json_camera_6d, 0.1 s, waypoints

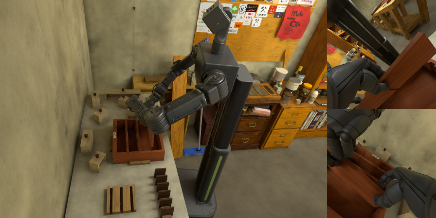R -110 48 1448, -3 92 39, -97 7 -22, 30, tips 12 18 105, 20 60 105, 5 61 105, -8 34 55, -18 33 50. L -77 100 1341, -8 76 65, -98 7 -20, 7, tips 14 -26 105, 22 -45 105, 6 -46 106, -8 -36 47, -19 -35 42. Base. Camera 1068, 9 -79 -61
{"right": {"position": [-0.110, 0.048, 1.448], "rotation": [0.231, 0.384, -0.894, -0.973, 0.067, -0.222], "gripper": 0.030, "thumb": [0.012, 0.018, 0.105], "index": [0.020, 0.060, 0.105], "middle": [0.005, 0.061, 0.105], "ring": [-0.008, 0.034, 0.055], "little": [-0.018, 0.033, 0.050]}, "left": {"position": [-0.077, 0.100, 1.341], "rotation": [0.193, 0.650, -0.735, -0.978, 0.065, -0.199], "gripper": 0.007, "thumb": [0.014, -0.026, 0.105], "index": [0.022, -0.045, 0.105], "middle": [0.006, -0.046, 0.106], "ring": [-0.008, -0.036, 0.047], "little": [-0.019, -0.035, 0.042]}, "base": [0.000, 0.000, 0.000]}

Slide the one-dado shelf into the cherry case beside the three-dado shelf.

{"right": {"position": [-0.111, 0.048, 1.448], "rotation": [0.230, 0.385, -0.894, -0.973, 0.066, -0.222], "gripper": 0.024, "thumb": [0.013, 0.023, 0.105], "index": [0.020, 0.057, 0.105], "middle": [0.005, 0.057, 0.105], "ring": [-0.008, 0.034, 0.055], "little": [-0.018, 0.033, 0.050]}, "left": {"position": [-0.077, 0.100, 1.340], "rotation": [0.193, 0.650, -0.735, -0.978, 0.065, -0.199], "gripper": 0.000, "thumb": [0.017, -0.046, 0.099], "index": [0.017, -0.033, 0.100], "middle": [0.005, -0.039, 0.102], "ring": [-0.008, -0.036, 0.047], "little": [-0.018, -0.034, 0.044]}, "base": [0.000, 0.000, 0.001]}
